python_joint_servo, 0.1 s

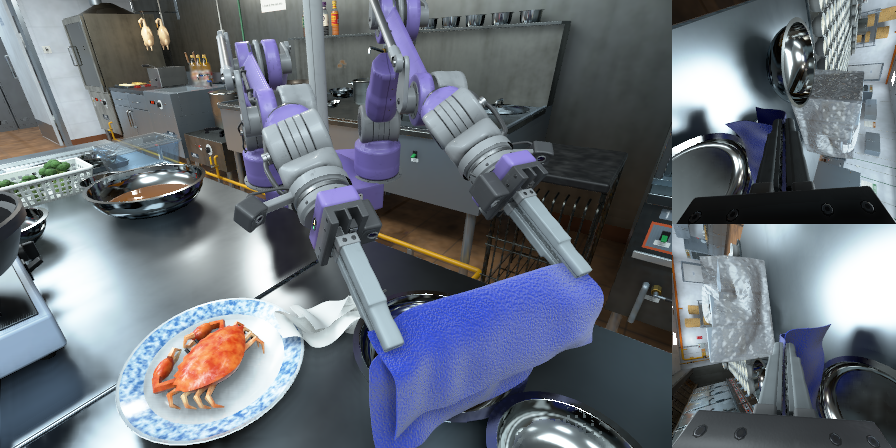R joints -13 47 90 15 22 -109, 807 44 952, 81 30 -50, -47 -17 -87, 3. L joints 1 29 104 -38 27 -45, 729 258 952, 82 29 -50, 47 17 87, 3. Torso joints 238. Camera 1032 0 1181, -89 3 -46, 5 100 -5
right.servo_j([-0.226, 0.818, 1.567, 0.254, 0.376, -1.904])
right.gripper.move(0.003)
left.servo_j([0.020, 0.503, 1.820, -0.659, 0.465, -0.791])
left.gripper.move(0.003)
torso.move(0.238)

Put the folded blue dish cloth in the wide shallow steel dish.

right.servo_j([-0.226, 0.816, 1.568, 0.255, 0.375, -1.905])
right.gripper.move(0.000)
left.servo_j([0.020, 0.503, 1.820, -0.660, 0.465, -0.790])
left.gripper.move(0.006)
